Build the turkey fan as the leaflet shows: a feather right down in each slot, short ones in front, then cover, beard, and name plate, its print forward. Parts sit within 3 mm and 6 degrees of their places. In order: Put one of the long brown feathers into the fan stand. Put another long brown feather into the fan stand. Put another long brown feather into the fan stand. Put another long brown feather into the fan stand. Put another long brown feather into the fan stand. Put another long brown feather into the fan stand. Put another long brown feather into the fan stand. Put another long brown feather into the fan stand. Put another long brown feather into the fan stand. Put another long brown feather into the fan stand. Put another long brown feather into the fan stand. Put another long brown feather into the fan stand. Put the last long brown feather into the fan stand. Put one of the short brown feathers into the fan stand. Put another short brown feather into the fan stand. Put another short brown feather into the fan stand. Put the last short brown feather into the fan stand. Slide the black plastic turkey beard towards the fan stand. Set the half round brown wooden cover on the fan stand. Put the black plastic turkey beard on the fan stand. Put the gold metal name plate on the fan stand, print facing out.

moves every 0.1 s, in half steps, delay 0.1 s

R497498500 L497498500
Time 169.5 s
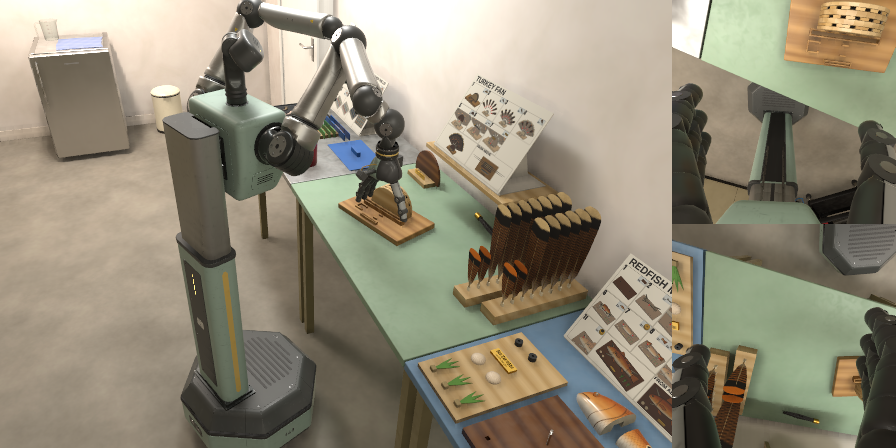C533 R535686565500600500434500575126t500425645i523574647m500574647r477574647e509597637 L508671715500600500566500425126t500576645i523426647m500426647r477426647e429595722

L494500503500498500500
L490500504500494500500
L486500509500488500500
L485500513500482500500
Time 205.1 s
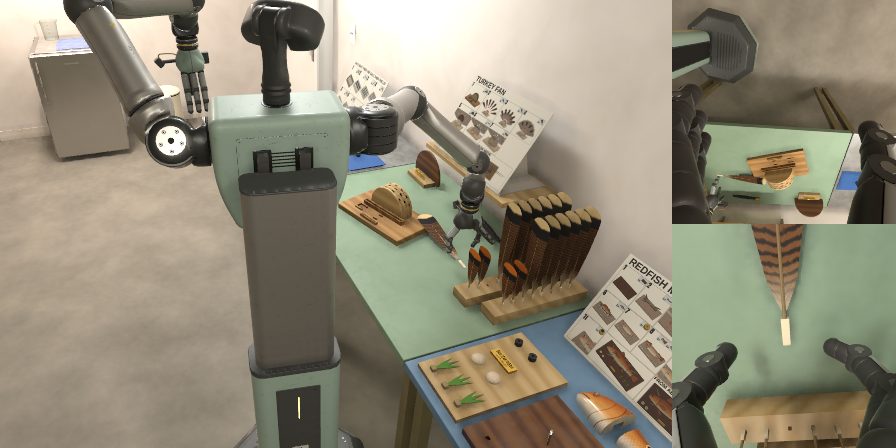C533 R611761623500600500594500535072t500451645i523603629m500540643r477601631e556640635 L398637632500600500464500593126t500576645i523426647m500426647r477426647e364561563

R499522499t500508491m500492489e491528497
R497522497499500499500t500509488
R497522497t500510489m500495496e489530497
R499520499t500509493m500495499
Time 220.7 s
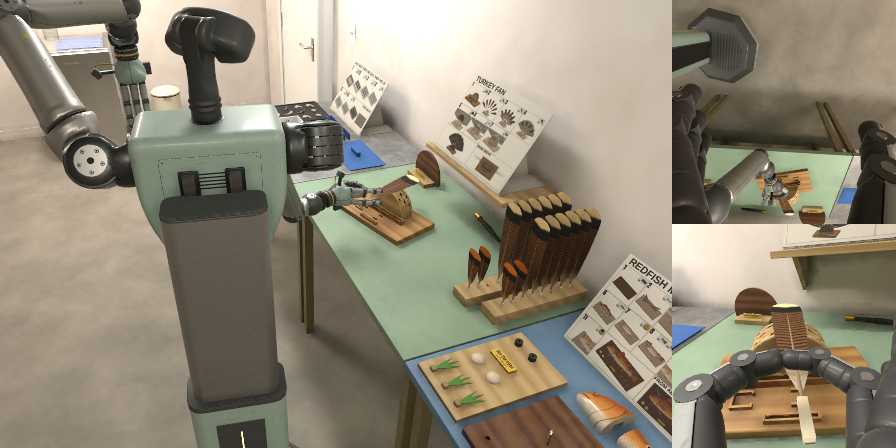C533 R527733676578504563563500422000t500491629i523591638m500505631r477591638e456666596 L364637606501600500464500593126t500576645i523426647m500426647r477426647e331560537

Ri500501499
Rt500499502i500500499m500500502r500498501
Rt500484513i500496503m500516513r500495503
Rt500460519i500489506m500540519r500489506
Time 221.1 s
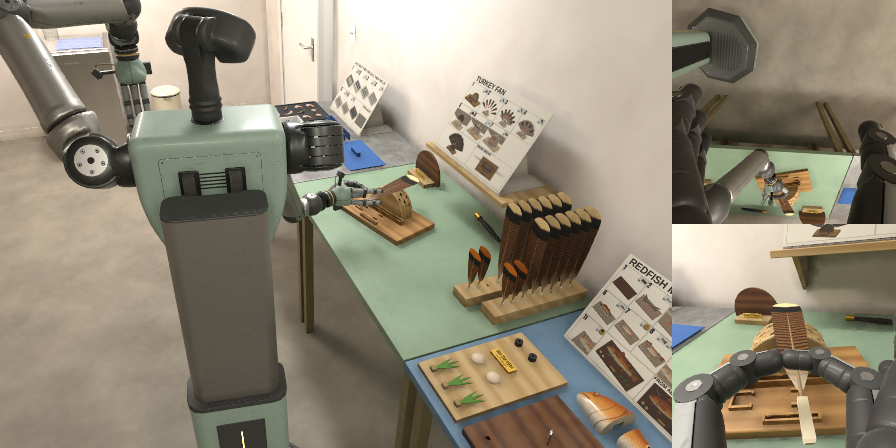C533 R527733676578504563563500422000t500490631i523590638m500506632r477589639e456666596 L365638606501600500464500593126t500576645i523426647m500426647r477426647e331560537

Rt500445515i500485508m500561513r500487507
Rt500447504i500487506m500547505r500489505
Rm500532497r500493503
hold
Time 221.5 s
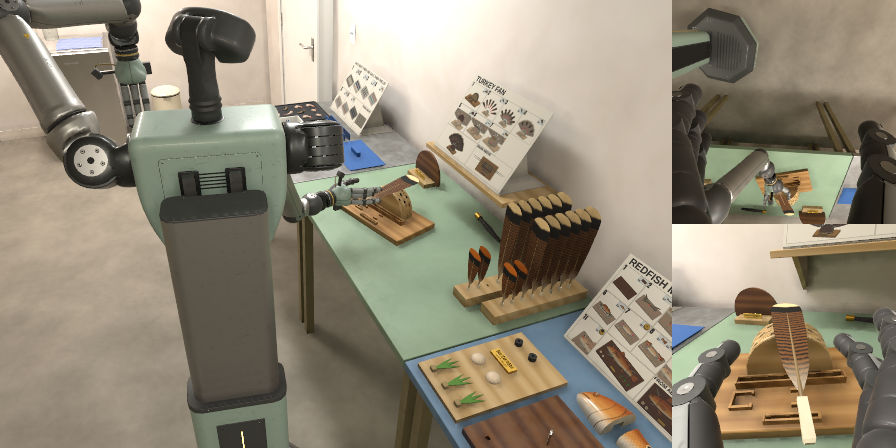C533 R527733676578504563563500422109t500436648i523576646m500563650r477576646e456666596 L365638606501600500464500593126t500576645i523426647m500426647r477426647e331560537

Rm500508498
Rm500503499
R507496493t500497499i500499500m500501499r500499500
R513494487500498497500t500499499
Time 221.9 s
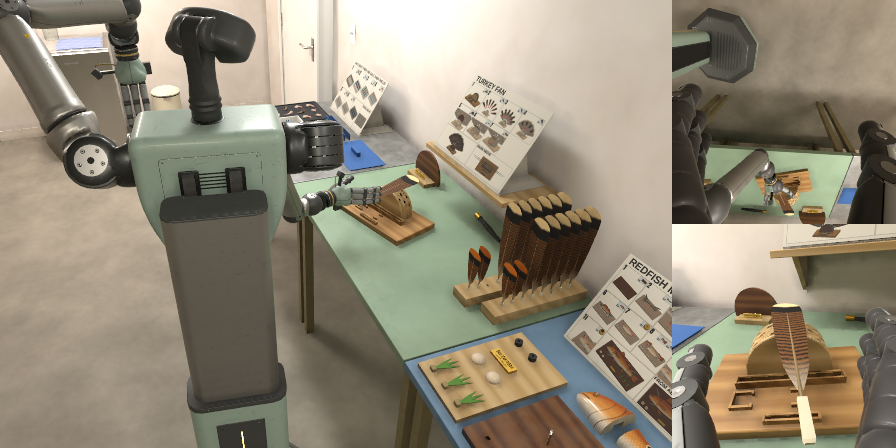C533 R527733676578504563563500422126t500426645i523574646m500573647r477574646e456666596 L365638606501600500464500593126t500576645i523426647m500426647r477426647e331560537

R521490476499496496500t500501500e489504492
R532488464498496493500t500505502i500498501m500498501r500498501
R543482456498496490500t500502500i500498500m500498500r500498500e487506490
R553478445497494489500i500499500m500499500r500499500
